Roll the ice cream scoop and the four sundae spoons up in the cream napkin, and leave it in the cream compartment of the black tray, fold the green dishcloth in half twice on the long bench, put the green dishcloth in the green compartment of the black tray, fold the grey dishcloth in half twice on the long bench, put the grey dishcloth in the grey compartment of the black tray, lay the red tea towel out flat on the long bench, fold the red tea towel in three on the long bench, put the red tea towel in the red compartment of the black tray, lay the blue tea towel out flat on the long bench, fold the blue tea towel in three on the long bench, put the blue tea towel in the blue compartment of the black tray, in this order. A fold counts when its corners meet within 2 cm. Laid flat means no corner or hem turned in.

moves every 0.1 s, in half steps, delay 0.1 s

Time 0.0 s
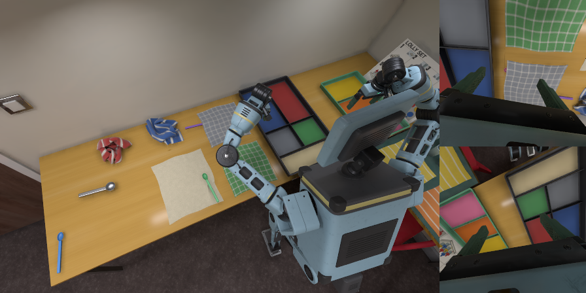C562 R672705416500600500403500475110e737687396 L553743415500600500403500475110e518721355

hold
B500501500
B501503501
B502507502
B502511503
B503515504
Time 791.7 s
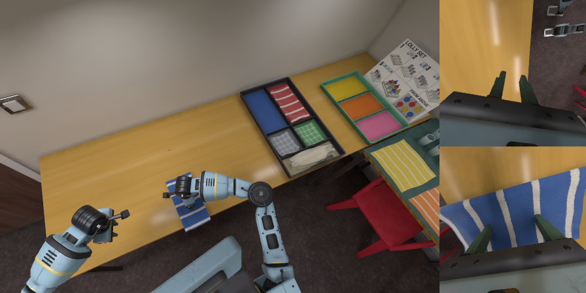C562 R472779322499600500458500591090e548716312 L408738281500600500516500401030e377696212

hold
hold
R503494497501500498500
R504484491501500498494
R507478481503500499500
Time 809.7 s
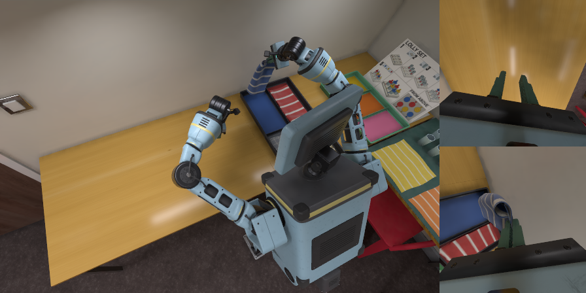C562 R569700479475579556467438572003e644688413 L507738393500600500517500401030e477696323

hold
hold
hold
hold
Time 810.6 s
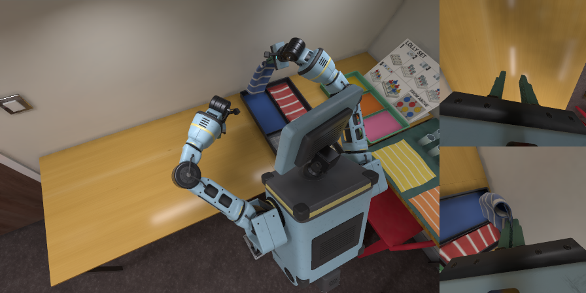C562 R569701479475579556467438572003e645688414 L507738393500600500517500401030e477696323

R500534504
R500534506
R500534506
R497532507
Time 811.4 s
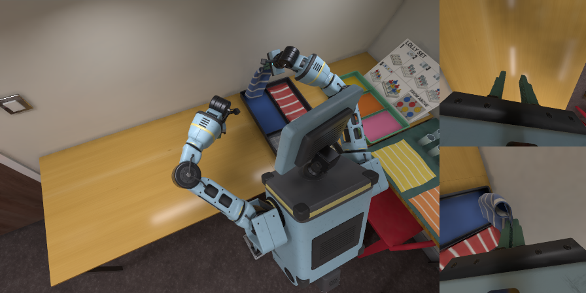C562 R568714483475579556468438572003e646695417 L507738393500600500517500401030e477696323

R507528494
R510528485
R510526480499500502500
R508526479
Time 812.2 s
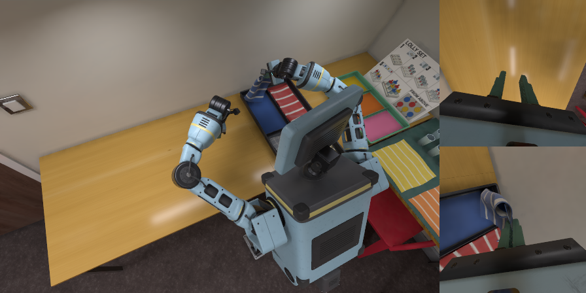C562 R571726478475579556468439572003e655699420 L507738393500600500517500401030e477696323

R509524478
R509526476498500499500e519500501
R511524476498500499500
R511522476496500499500
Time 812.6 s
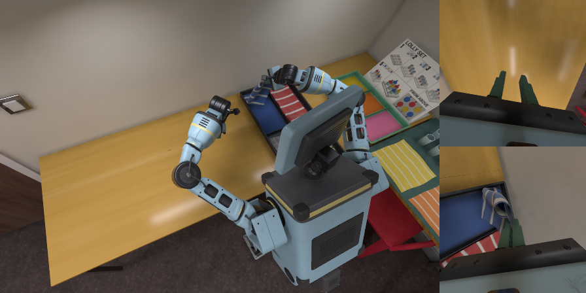C562 R573732473475580555467440573003e659700421 L507738393500600500517500401030e477696323

R511526476
R511526478498500499500
R510526480498500499500
R508526479496500499500
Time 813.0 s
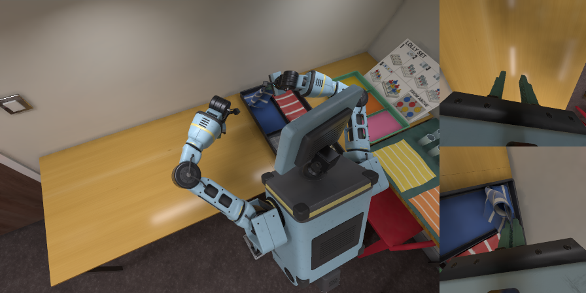C562 R575737468476581553467442574003e663701421 L507738393500600500517500401030e477696323

R506524479496500499500
R506524479496500499500
R509526478496500499500
R509526478496500499500
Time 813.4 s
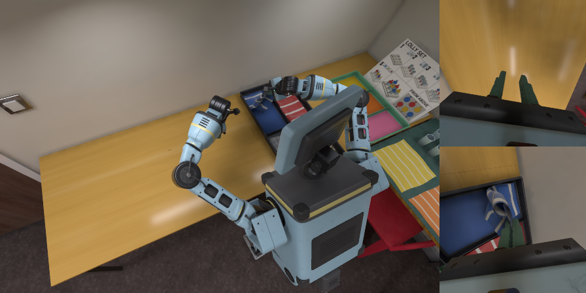C562 R577742464477583551466444576003e665703422 L507738393500600500517500401030e477696323

R509526478496500499500
R509526478496500499500
R507522481
R505516487499500497500
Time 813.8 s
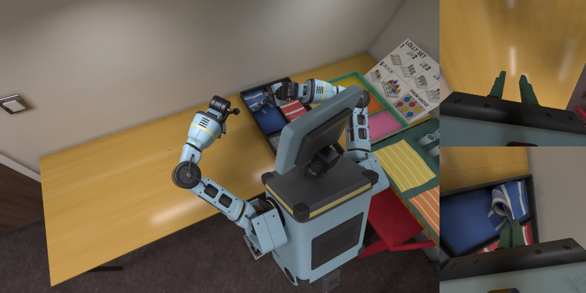C562 R579748459478584549466446577003e668705422 L507738393500600500517500401030e477696323

hold
R501502498
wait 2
R500500500
hold
R501502498
R503506493
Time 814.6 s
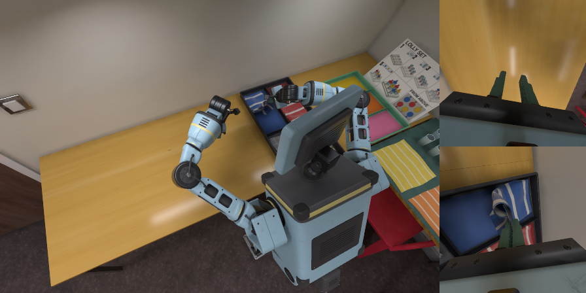C562 R579750457478585549465447577003e668706422 L507738393500600500517500401030e477696323

R508510486498500499500
R511512483
R512514479496500499500
R513514477496500499500
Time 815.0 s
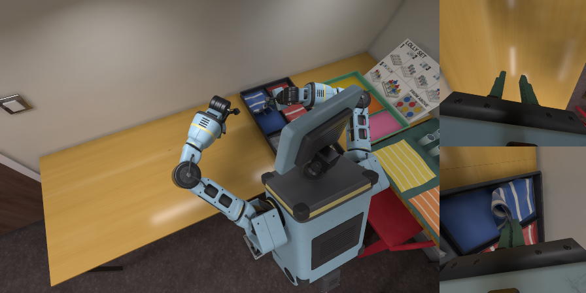C562 R581752454479585548465447578003e670706422 L507738393500600500517500401030e477696323

R513514477496500499500e514494497
R515514478496500499500e511498498
R513514477496500499500e515504499
R512518479496500499500e511506500
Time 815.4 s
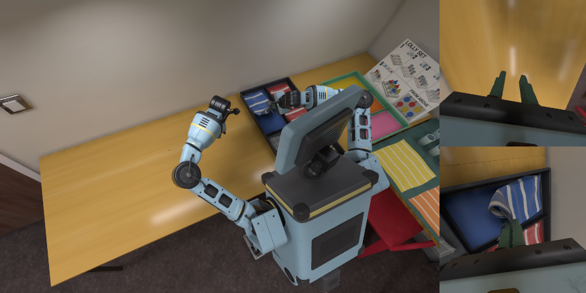C562 R584755450480587546464450579003e672706422 L507738393500600500517500401030e477696323

R510520480496500499500
R508520479496500499500
R508522479
R507524481496500499500
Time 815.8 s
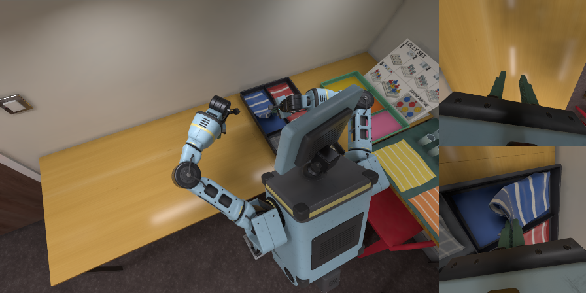C562 R586759445480588543464452580003e674708422 L507738393500600500517500401030e477696323

R507524481
R508522484496500499500
R508522484496500499500
R507524483496500499500
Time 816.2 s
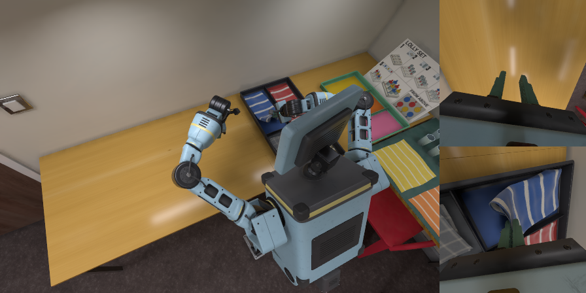C562 R588764441481589542464454581003e675710423 L507738393500600500517500401030e477696323

R505524482
R504524484498500499500
R506524485
R506526485496500499500
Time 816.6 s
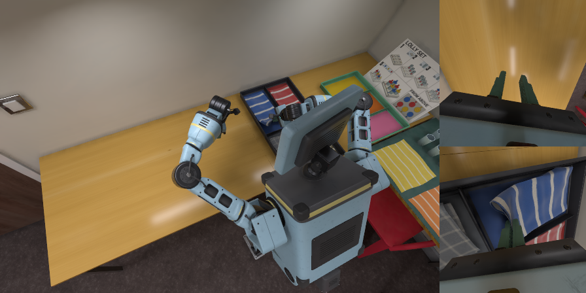C562 R589769437482590540463456582003e676712423 L507738393500600500517500401030e477696323

R505524487
R504518491
R502512494
hold
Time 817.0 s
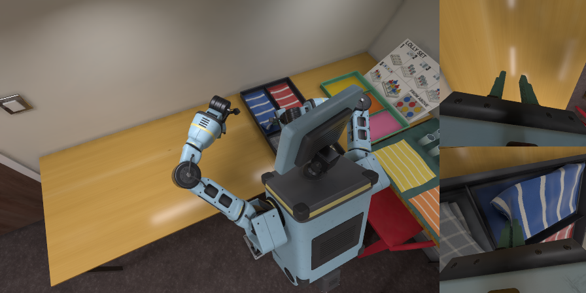C562 R590774435482590539463457583003e676715423 L507738393500600500517500401030e477696323

hold
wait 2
R499498502500500500514
R499498504500500500509e498494499
Re498494499
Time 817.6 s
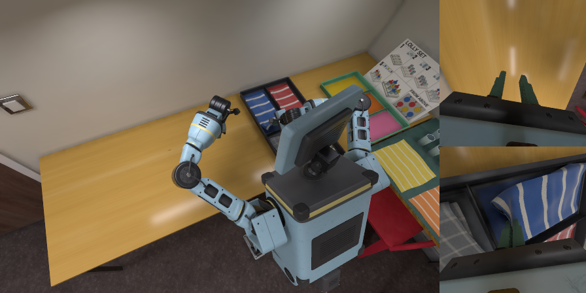C562 R590775435482591539463458583008e676715423 L507738393500600500517500401030e477696323

R499500502
R499500502500500500506
R499500504500500500512
R499500504
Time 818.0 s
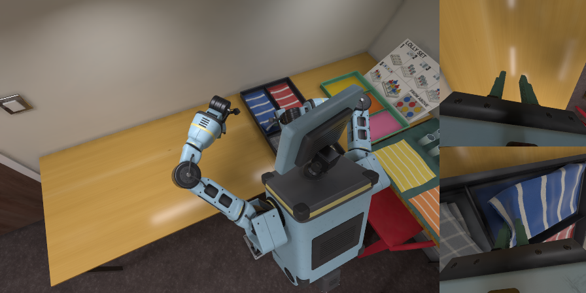C562 R590774435482590539463457583014e676714423 L507738393500600500517500401030e477696323

R500498504
R503488499
R505478493
R507464488
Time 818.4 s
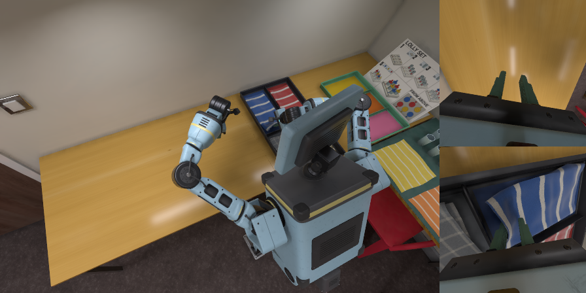C562 R590773436482590539463457583024e676714423 L507738393500600500517500401030e477696323

R509452488498500499508
R510446495495500496500
R509446505491500495513e505468491
R508448514487500495500
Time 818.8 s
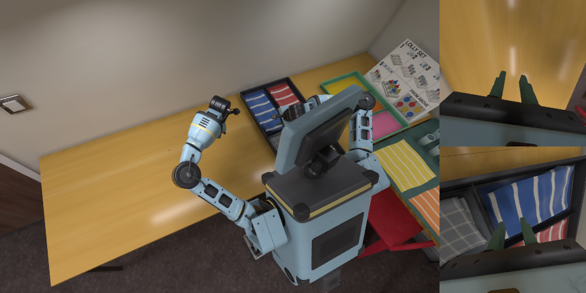C562 R592764434483591537463459583032e678709422 L507738393500600500517500401030e477696323

R507450520487500495505
R507456526489500496500
R502464533491500495505
R499466540493500495500
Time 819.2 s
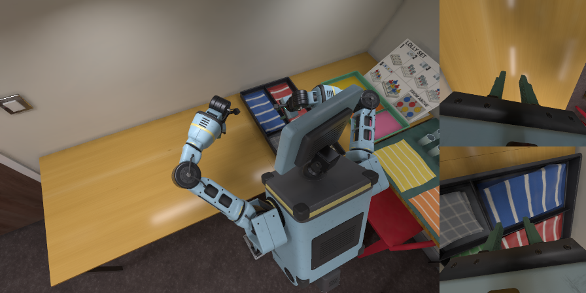C562 R594753438486595529461468586043e678705421 L507738393500600500517500401030e477696323

R497468546493500497505
R499470547494502498500
R498474544494500498505
R497472546494500498500
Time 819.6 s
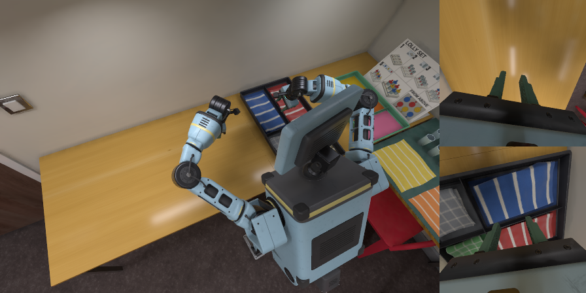C562 R593746447489597523461474588053e675703421 L507738393500600500517500401030e477696323

R497474546494500498500
R497478540497500497500
R497484529
R499492514500500500500
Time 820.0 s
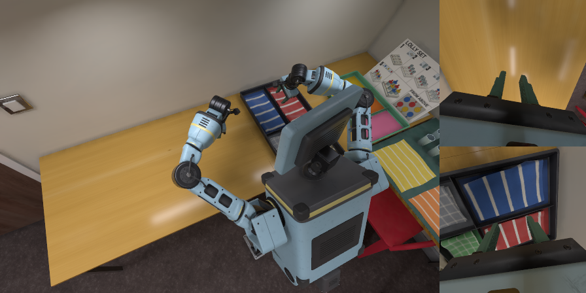C562 R593741457491598519460479589058e669702421 L507738393500600500517500401030e477696323

R500498504500500500505
hold
R500500500
R500500500500500500497
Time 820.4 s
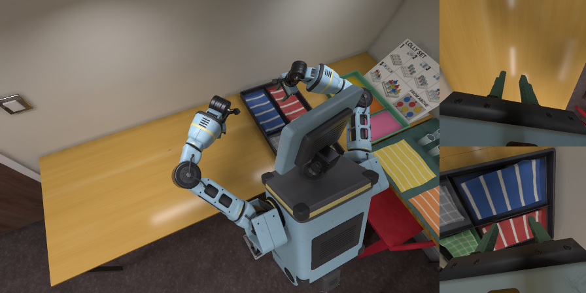C562 R593740459491598519460479589063e668702421 L507738393500600500517500401030e477696323

hold
hold
R509502510500500500504
R522506521502500501511
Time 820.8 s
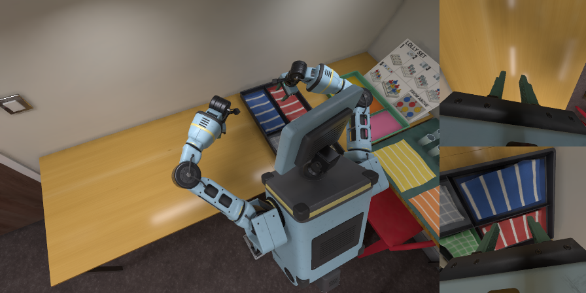C562 R593740459491598519460479589060e668702421 L507738393500600500517500401030e477696323

R534510535504500501500e524502499
R543512545504500501507
R545510550504500501500
R544514552504500501507
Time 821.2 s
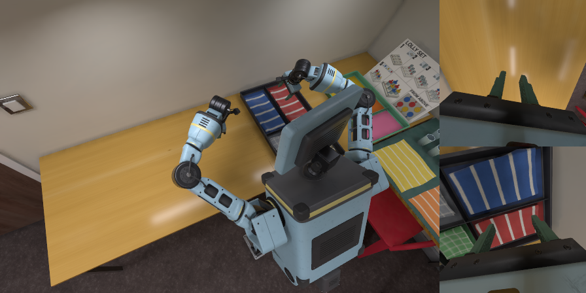C562 R599741466491597521460477589078e672703421 L507738393500600500517500401030e477696323

R547512550504500501500
R550512549504500501507
R548510549504500501500
R546510548504500501507
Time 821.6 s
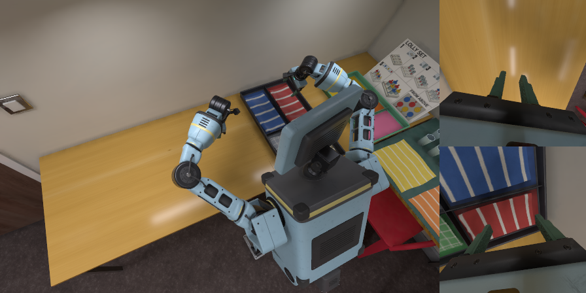C562 R609744477489597523460474588092e678706421 L507738393500600500517500401030e477696323

R546510548504502501500
R545510550504500501508
R545510550504500501500
R543510549504500501503
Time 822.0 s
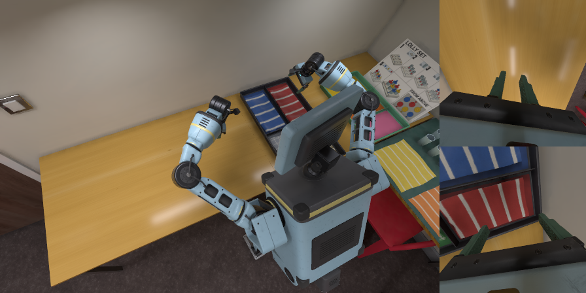C562 R619746487488596526461472588107e681709421 L507738393500600500517500401030e477696323

R534508539504500501500
R525506529504500501500
R513502516
hold
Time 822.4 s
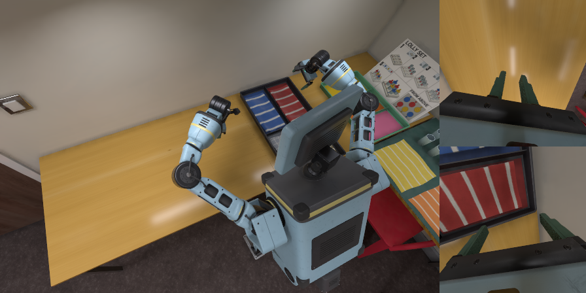C562 R627748496487595528461469587110e681711422 L507738393500600500517500401030e477696323

hold
R500500500
R500500500
R499502497501494498500
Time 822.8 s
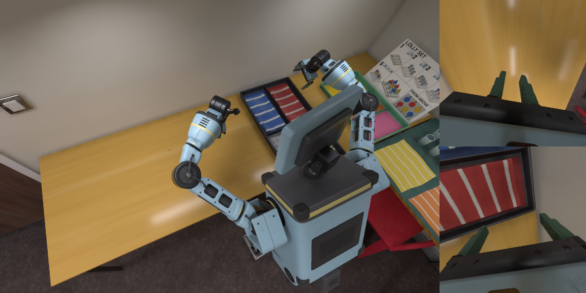C562 R628748497487595528461469587110e681711422 L507738393500600500517500401030e477696323

R495504496501486496500
R493506497500476494500
R493508497500470494500
R491508496500466494500e496494499
